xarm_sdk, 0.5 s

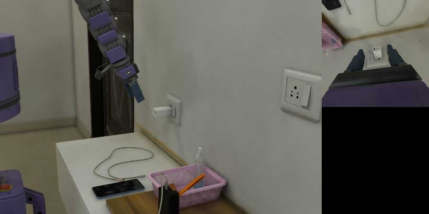R 566 -96 270, 42 0 -91, 0 100 0, 66. Base. Camera 105 -1337 592, 40 88 -27, 91 -41 1
arm.set_servo_cartesian([565.5, -96.4, 270.4, 179.7, 25.0, 179.8])
arm.set_gripper_position(599)
base.move(0.0, 0.0, 0.0)

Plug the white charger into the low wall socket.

finish()
